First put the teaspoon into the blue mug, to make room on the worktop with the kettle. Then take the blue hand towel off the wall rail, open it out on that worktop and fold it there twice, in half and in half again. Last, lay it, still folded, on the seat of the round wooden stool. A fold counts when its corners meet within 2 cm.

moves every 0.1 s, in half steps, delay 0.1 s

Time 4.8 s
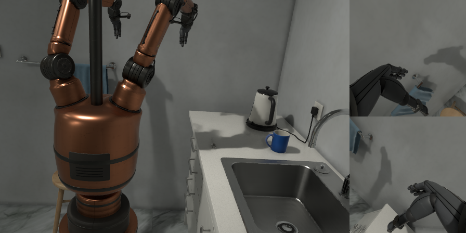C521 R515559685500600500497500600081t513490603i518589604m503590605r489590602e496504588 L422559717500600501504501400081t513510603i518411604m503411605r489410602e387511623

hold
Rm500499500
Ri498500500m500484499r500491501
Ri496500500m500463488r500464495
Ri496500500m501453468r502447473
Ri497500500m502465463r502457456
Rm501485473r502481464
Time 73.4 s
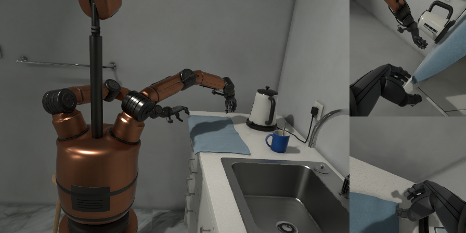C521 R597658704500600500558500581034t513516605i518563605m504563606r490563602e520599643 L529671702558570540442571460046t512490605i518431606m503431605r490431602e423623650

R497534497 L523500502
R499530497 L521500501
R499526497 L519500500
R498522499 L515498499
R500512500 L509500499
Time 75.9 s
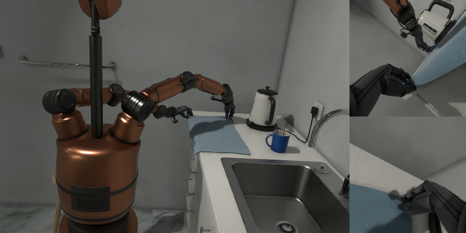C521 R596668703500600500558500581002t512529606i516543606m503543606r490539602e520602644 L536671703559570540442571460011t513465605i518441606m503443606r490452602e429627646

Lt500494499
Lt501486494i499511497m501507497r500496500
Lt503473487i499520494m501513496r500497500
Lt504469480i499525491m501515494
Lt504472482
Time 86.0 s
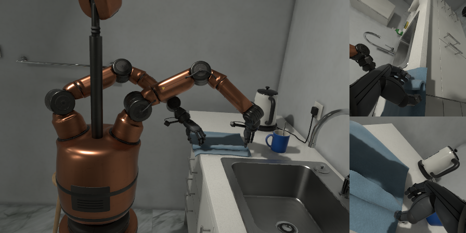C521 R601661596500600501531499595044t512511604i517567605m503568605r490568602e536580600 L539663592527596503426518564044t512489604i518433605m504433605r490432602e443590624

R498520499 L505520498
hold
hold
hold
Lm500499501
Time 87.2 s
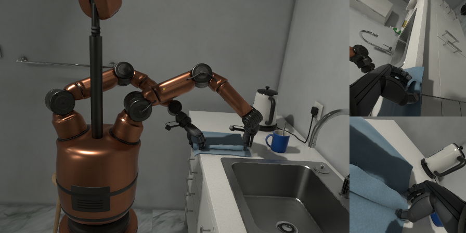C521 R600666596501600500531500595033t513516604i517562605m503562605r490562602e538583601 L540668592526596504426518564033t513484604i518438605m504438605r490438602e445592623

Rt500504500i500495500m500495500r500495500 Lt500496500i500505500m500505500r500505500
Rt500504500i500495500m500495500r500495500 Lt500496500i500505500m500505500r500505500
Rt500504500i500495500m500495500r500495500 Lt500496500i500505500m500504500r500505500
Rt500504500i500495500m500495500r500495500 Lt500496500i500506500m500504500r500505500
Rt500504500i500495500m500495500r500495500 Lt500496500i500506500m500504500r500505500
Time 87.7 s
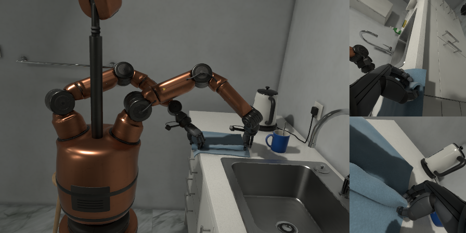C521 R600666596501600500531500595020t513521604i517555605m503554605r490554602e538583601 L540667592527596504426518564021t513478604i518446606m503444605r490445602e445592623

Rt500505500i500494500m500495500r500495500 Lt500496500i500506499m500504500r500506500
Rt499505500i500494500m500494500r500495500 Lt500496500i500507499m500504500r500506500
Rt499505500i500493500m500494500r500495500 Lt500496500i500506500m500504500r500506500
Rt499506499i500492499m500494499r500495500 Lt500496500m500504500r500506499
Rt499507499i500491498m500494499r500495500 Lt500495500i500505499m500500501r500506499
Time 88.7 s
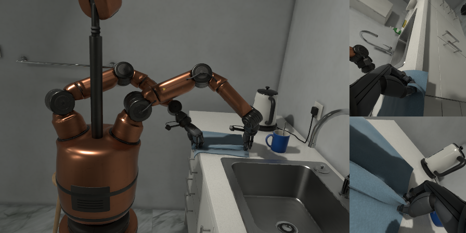C521 R600666596500600500531500595004t513525606i518543606m503541606r489539603e538583601 L540667592527596504426518564004t513469605i519456606m503449605r489460603e445592623

Rt505539479i497478488m501490494 Lt501488496i499507498m500502500r501499499
Lt503475489i498516494m501507498
Lt505463479i497524488m501512495r500501499
Rt505538479i497477488m501489494 Lt505462477i496525487m501512495
Lt505463478r500501500
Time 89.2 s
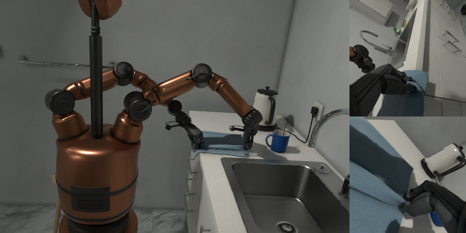C521 R600666596500600500531500595001t513528605i518543606m503540605r489538602e538583601 L540667592527596504426518564000t513464605i520456606m504452604r490460602e445592623

hold
Rt505539479
hold
hold
R502480513i497477487 L498484512
R502462526m500488493 L498466525
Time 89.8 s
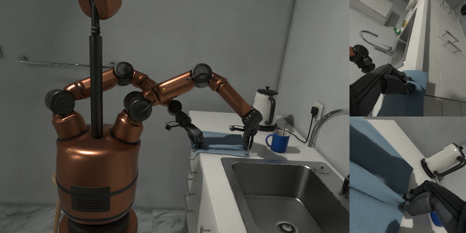C521 R601665597500600500531500595000t513528605i518542606m505541606r489538602e537582601 L540666593526596504426517565000t512463605i518455606m504453604r489460602e444592623

R498454529 L498456531
R497458527 L499458527
R498474516 L498474516
R501492504 L499492504
hold
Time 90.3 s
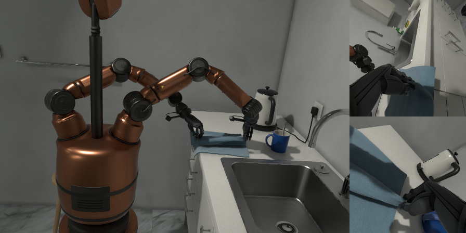C521 R600657602500600500531500595000t513529605i518543606m503540605r489538602e533576603 L540658598526596504426518565000t512463605i518455606m504453604r489460602e441589626

hold
hold
hold
R502500501
hold
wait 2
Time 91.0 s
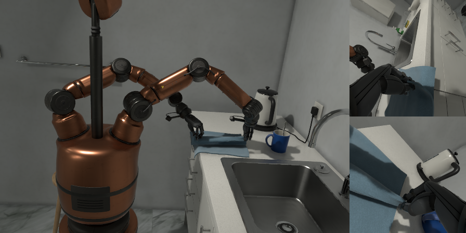C521 R600657602500600500531500595000t513529605i518543606m503540605r489538602e534577603 L540658598526596504426517564000t512463605i518455606m504453604r489460602e441589626

R500474525 L498474525
R498450548 L497448550
R497438558 L496438560
R497440558 L495440557
R499442557 L497442556
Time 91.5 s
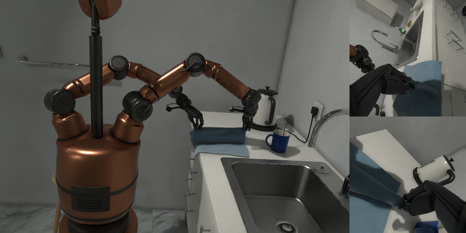C521 R600645614500600500531500595000t513529605i518543606m503540605r490538602e528570606 L539646610526596504426517564000t512463605i518455606m504453604r489460602e436586629

R497442556 L498442554
R497440556 L495440557
R497440556 L495440557
R497440558 L497440556
R497448550 L497446552
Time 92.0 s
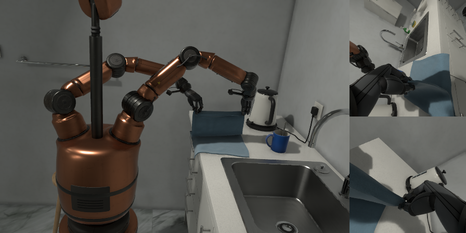C521 R599631628500600500531500595000t513529605i518543606m503540605r490538602e522565608 L538632624526596504426517564000t512463605i518455606m504453604r489460602e434585631

R498474512 L497474522
R498504474 L497506490
R500528451 L499528468
R500540447 L499540460
R500546447 L499548453
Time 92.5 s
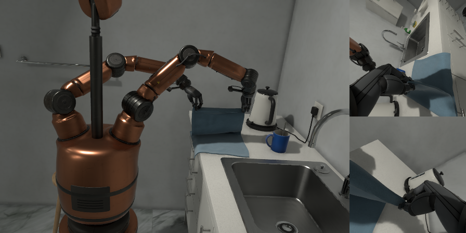C521 R599630626500600500531500595000t513529605i518543606m503540605r490538602e521563608 L538631625526596504426517564000t512463605i518455606m504453604r489460602e434584632

R501550443 L499552449
R502554441 L498554444
R501556443 L498556444
R500554447 L498556444
R499550449 L498552446
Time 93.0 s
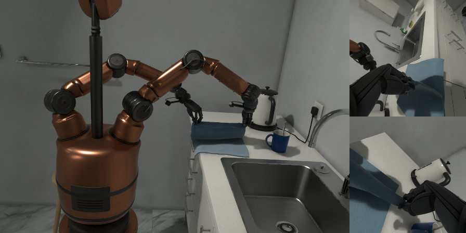C521 R599644610500600500531500595000t513529605i518543606m503540605r490538602e527568605 L538645611526596504426517564000t512463605i518455606m504453604r489460602e435585630

R501548449 L499550449
R502546452 L498548453
R501542456 L498544457
R499538460 L497540459
R500536464 L499538461
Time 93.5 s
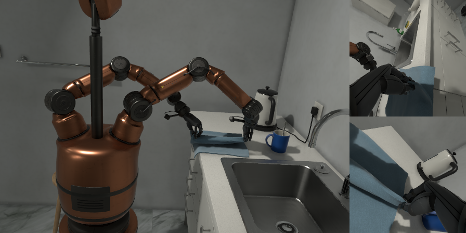C521 R599657597500600500531500595000t513529605i518543606m503540605r490538602e533576602 L538658598526596504426518564000t512463605i518455606m504453604r489460602e439587627

R501534466 L497536465
R502530469 L498530470
R501526473 L498526474
R502514484 L500516483
hold
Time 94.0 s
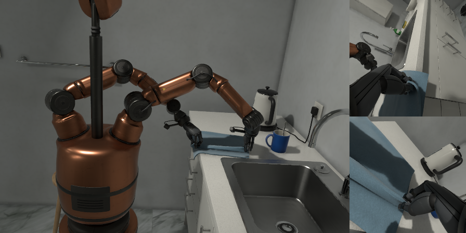C521 R599666589500600500531500595000t513529605i518543606m503540605r490538602e538583598 L538666590526596504426518565000t512463605i518455606m504453604r489460602e443590623

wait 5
Ri497476487m502489494
Rt503530486i498484492m501495496r499504500 Lt504474486i498518492m500504498r500497500
Rt501510495i499501498m500509500r499516502 Lt502497497i499500498m499495500r499488501
Rt500493499i500514500m500515500r499522502 Lt501516500i500487500m499488501r499481500
Rt499489500i499516500m501518501r501513500 L498500499t502520500i500484500m500487501r500484500
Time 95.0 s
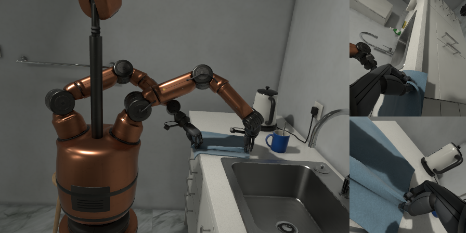C521 R600666589501600500531500595006t513529604i518549606m503548605r488552604e538583598 L538666590526596504426518565003t511465604i518451606m503448604r489449603e444590622

Rt499487500i500514499m501514500r501507499 Lt502522500i500485498m500489501r501491499
Rt500493500i500506499m501507499r501503498 Lt500510500i500494499m500496501r501496499
Rt500498500i500501499m500501499 Lt500502500i500499499
R499500497i500499500 Lm500501500
R500500483t500502500i500501500m500501500r500498500 L500498489496502499500i500501500
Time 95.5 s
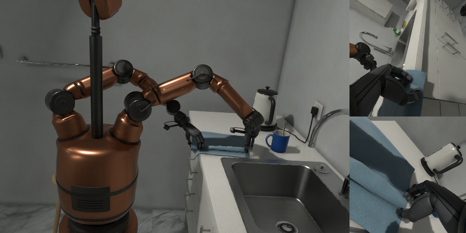C521 R600666589501600500531500595029t513518604i518561605m504560605r490560602e538583598 L538666589526596504426518564032t513483604i518439605m503439606r490440602e444590622

R499500468t501507499i500498500m500499500r500497500 L499496478488504498500t500499500
R499498460t501512498i500495500m500498500r500497500 L498494474484504497500
R502496458t501515496i500493498m500496499 L498492474482504496500
R500494458t499495501i500501500m500500501r500503500 L497488473479504493500
R500492458t499490502i500503501 L493486476478502490500
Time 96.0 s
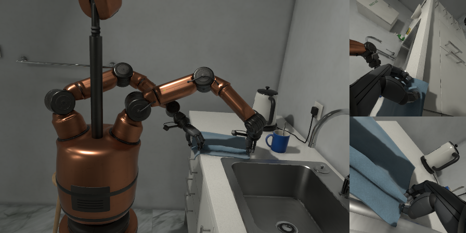C521 R600665578501600500530500595014t513530602i518556604m504558605r490557602e540586592 L538664582530595489429530564031t513482604i518439605m503439605r490439602e442596628

R500488458 L490480481477500488500
R497486459m500501500 L486478486477500488500
R492480468504502499500 L482476498477498488500
R488474479510504497500 L480476508479494488500
R483464494513508494500 L476476519481492487500
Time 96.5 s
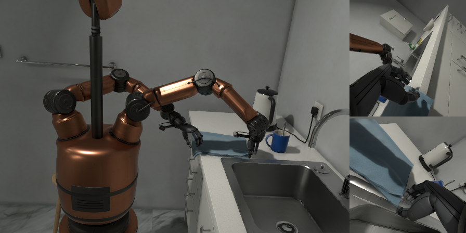C521 R599661569501600502532497595027t512520604i518560606m504560605r490560602e541586587 L535659580540587472432549555030t513482604i518439605m503439605r490439602e437605638

R476456507517512493500 L473478529485492488500
R470446525522514491500 L472478539489490490500
R466440537525514490500 L473482541491490490500
R476460526517510493500 L482488528496494494500
R490486509
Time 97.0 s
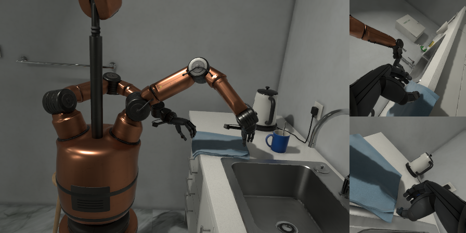C521 R592648575510597520541477588028t512519604i518560606m504560605r490560602e534574587 L528653589552579467434561543030t513482604i518439605m503439605r490439602e424613649

R502500501502500501500 L501500498500500500500
R503500499502500501500 L501502498
hold
Rt500495500i500504500m500504500r500504500
R504506508496494501500t500485500i500515500m500515500r500513500
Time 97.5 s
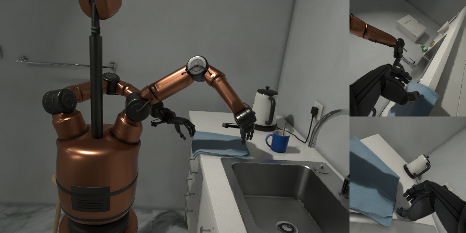C521 R592647575511597522542475587029t512518604i518560606m504561605r490561602e533572587 L528653589552579467434561543030t513482604i518439605m503439605r490439602e423613650

R509514516493488502500r500513500
R510516520490486503500r500510500
R510514520490486503500
R510514519490486503500r500502500
R510516519491486501500
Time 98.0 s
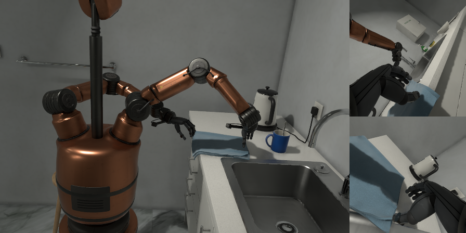C521 R595651580506599515531484594057t512505604i518574606m504574605r489575602e535575590 L528653589552579467434561543030t513482604i518439605m503439605r490439602e423613650

R510516519491486501500
R510516520490486503500
R512516521490486503500
R510516519490486503500
R510516519491486501500
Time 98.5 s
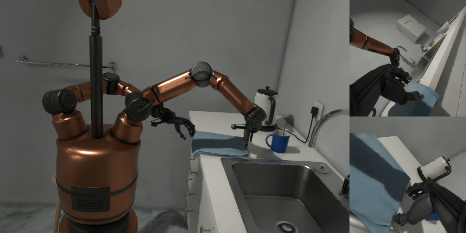C521 R597656585502600507518493598057t512504604i518574606m504575605r489575602e538580593 L528653589552579467434561543030t513482604i518439605m503439605r490439602e423613650

R510516519491488501500
R507518515493490502500
R504522512495492502500
R503526510497494501500
R502526505497496501500
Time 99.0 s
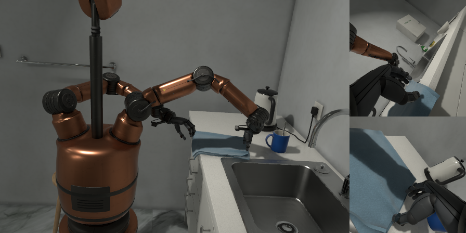C521 R599661589500600501510499600057t512504604i518574606m504575605r489575602e539584595 L528653589552579467434561543030t513482604i518439605m503439605r490439602e423613650

R501526503498498499500
R500524500
R500516500
R500504500500500500500
hold
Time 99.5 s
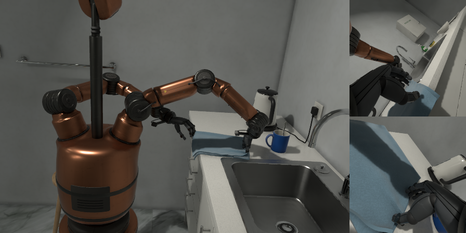C521 R600667589500600500508500600057t512504604i518574606m504574605r489575602e541588596 L528653589552579467434561543030t513482604i518439605m503439605r490439602e423613650

hold
Rt500495500i500505500m500505500r500505500
Rt501484498i500516498m500517499r500514500
Rt501482497i500517497m500519499
Rt501484496i500514496m500517498
Rt501490496i500507497m500510498
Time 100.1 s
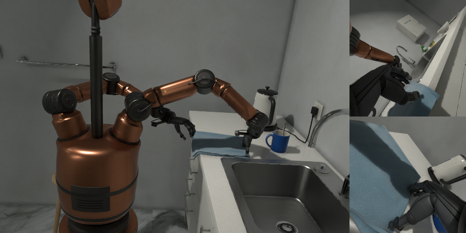C521 R600667589500600500508500600081t513490603i518589604m503590605r489588602e541588596 L528653589552579467434561543030t513482604i518439605m503439605r490439602e423613650

Rt500495497i500501500
Rt500500499i500496502m500501500
Rt501503501m500499501
Rt502505503i500496502m500497501
Rt500505503i500497501m500496501
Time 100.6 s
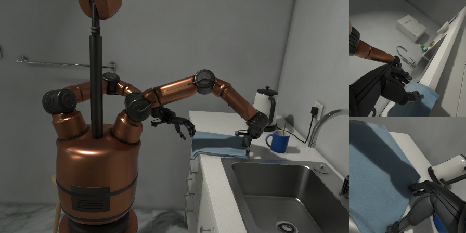C521 R600667590500600500508500600081t514486601i518590604m503595604r489589602e541588596 L528653589552579467434561543030t513482604i518439605m503439605r490439602e423613650

Rt499506502m500496501
Rt498506502i500498501m500495501
Rt499505501
Rt499504501m500496501
Ri500501500
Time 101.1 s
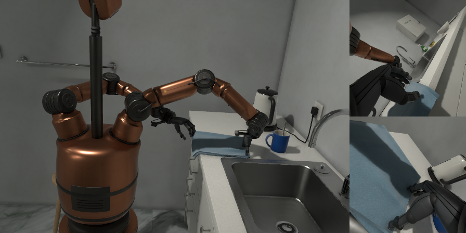C521 R600667590500600500508500600081t513494604i518587605m503590605r489589602e541588596 L528653589552579467434561543030t513482604i518439605m503439605r490439602e423613650

Rt499502501
Rm500497500
Rt500502500i500502499
Rt500501499
Rt500500499
hold
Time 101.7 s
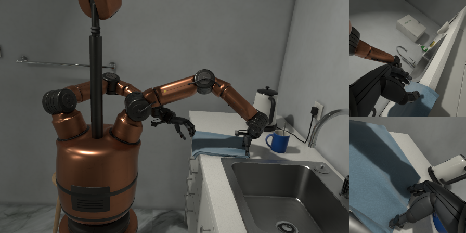C521 R600667590500600500508500600079t513495604i518586605m503588605r489589602e541588596 L528653589552579467434561543030t513482604i518439605m503439605r490439602e423613650

Ri500504499
hold
Rt501500500i500505499
hold
Rm499499500
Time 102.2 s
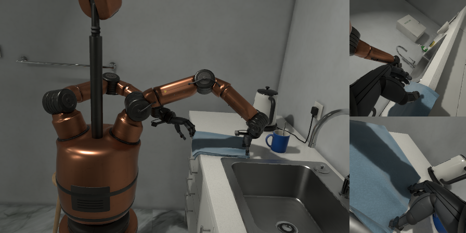C521 R600667590500600500508500600081t513494604i518589604m503588605r489589602e541588596 L528653589552579467434561543030t513482604i518439605m503439605r490439602e423613650

hold
Ri500499501m500500501
Ri500498501
hold
hold
hold
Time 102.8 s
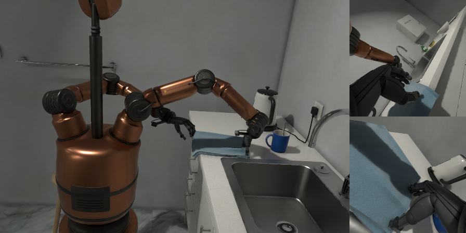C521 R600667589500600500508500600081t513494603i518589604m503588605r489589602e541588596 L528653589552579467434561543030t513482604i518439605m503439605r490439602e423613650

hold
Rm500500499
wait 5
Ri500499501
Rm500501501
Ri500498501
hold
hold
hold
hold
Ri500501500
hold
Rm500500499
hold
Rm500499499
hold
Rt500501500
Rm500500501
hold
hold
hold
Ri500502499m500499500
hold
hold
hold
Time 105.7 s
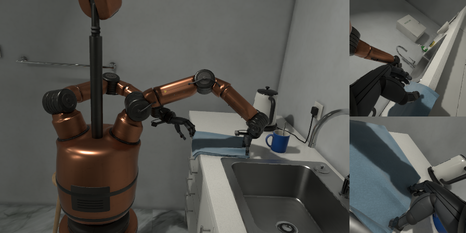C521 R600667590500600500508500600081t513494603i518587605m503589605r489589602e541588596 L528653589552579467434561543030t513482604i518439605m503439605r490439602e423613650

hold
hold
Ri501504499
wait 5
Ri500501500
Rm500499501
Ri499500500
hold
hold
Ri500499500
hold
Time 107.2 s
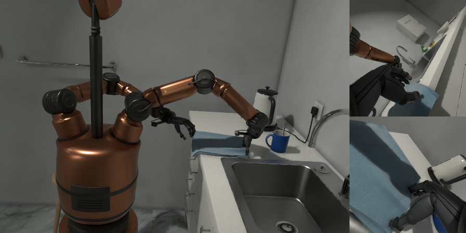C521 R600667589500600500508500600081t513494603i517590604m503589606r489589602e541588596 L528653589552579467434561543030t513482604i518439605m503439605r490439602e423613650

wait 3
Rm500500499
hold
R503502499i500499501
R509502503
R517500506
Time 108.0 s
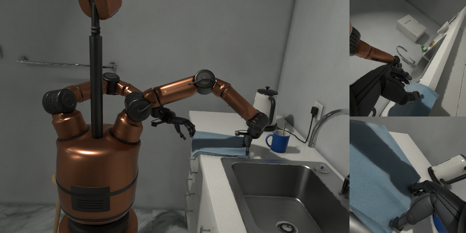C521 R600667590500600500508500600081t513494603i518589604m504589605r489589602e541589596 L528653589552579467434561543030t513482604i518439605m503439605r490439602e423613650

R519500507
R519502507
R519500507m500499501
R515500505
R508502503
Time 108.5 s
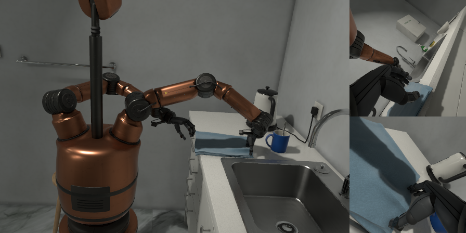C521 R605667591500600500508500600081t513494603i518588605m504589605r489589602e543592595 L528653589552579467434561543030t513482604i518439605m503439605r490439602e423613650

hold
hold
Rm499500500
hold
R500500500
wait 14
Ri500501499
hold
hold
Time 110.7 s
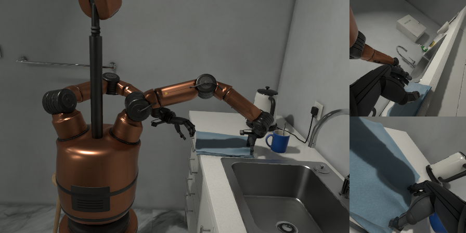C521 R606667592500600500508500600081t513494603i518588604m503589605r489589602e543593595 L528653589552579467434561543030t513482604i518439605m503439605r490439602e423613650

hold
Ri500500501
hold
hold
hold
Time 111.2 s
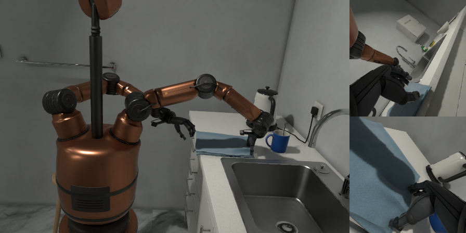C521 R606667592500600500508500600081t513494603i518589604m503589605r489589602e543593595 L528653589552579467434561543030t513482604i518439605m503439605r490439602e423613650

Ri500499500
R500496500 L501500509500496500500t500509500i500491500m500492500r500491500
R494478500 L501500539499484497500t500518500i500482500m500483500r500482501
R486460497 L500502566499472496500m500484500r500485501
R474452495t499497501 L499502576500466494500r500490500
R464450494 L502504573498466493500e474506514
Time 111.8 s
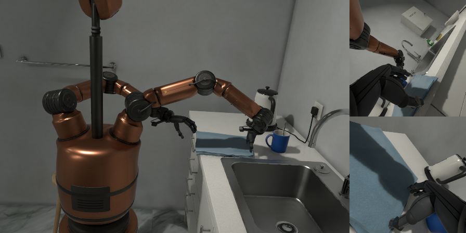C521 R603660591500600500508500600081t513494604i518588604m503588605r489589602e540587596 L528653601559577477429564530064t513499605i518422605m503422606r489423603e418612653

R456452493t500496500e467438503 L507506570498468493500e479516512
R456458493t500498500 L512510570499468496500e487516508
R474474495 L517512567499470496500e497518503
L522516565499472496500
L527516562500472494500
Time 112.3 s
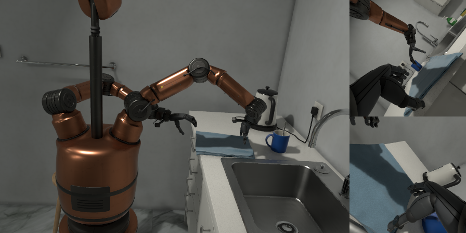C521 R594651590501600500508500600081t513490604i518588604m503588605r489589602e534576596 L531656619567574492427567510066t513500604i518421605m503422605r489421602e414616655

L528518561500472494500
L528518561499472496500
L524516553499474496500
L513508530
hold
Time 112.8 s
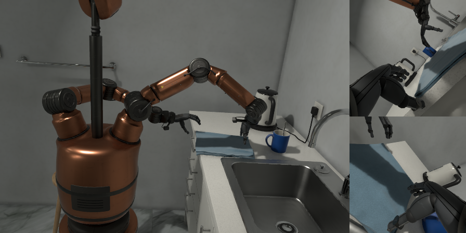C521 R595652590500600500508500600081t513490604i518588604m503588605r489589602e535576596 L538660636570571509430571492066t513500604i518421605m503422605r489421602e418623653

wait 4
L501500498
hold
hold
R508500537494500504500t500503501i500498501m501497500r500498500 L500498500
R517502574491502507500
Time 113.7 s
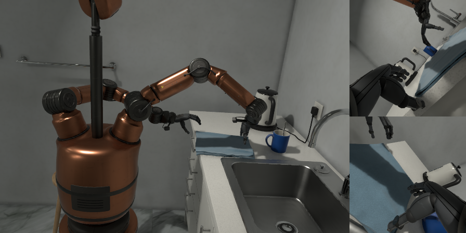C521 R595652590500600500508500600081t513490604i518588604m503588605r489589602e535576596 L538660636570571509430571492066t513500604i518421605m503422605r489421602e418623653

R520504588488502509500r500498500
R521502586488502509500
R520504583491502507500
R519508579492502506500
R517516572494502506500
